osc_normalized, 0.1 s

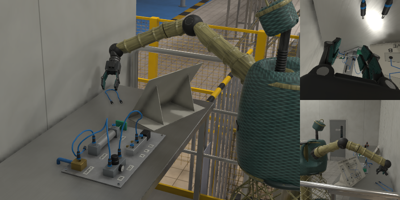R 832 -537 121, 8 75 -65, -99 11 0, 60. Base. Camera 526 1764 1036, 3 -92 -40, -100 -5 3

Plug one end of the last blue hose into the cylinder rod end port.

[0.001, -0.049, -0.077, 0.043, -0.005, -0.037, -0.07, 0.000, 0.000, 0.000]
